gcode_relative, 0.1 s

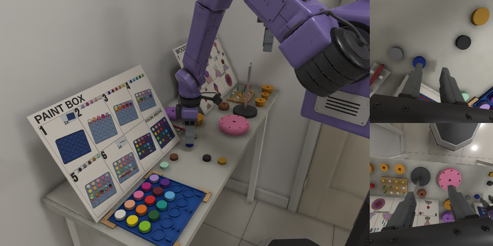R 384 -127 1089, 0 0 -100, -50 87 0, 60. L 450 205 834, 0 1 -100, -65 76 1, 34. Base. Camera -70 778 1335, 60 -63 -50, -73 -69 0

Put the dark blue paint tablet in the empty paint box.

T2 G91 G1 X2.7 Y-5.0 Z-5.2 A-0.1 B-0.1 C-0.2 S33.6
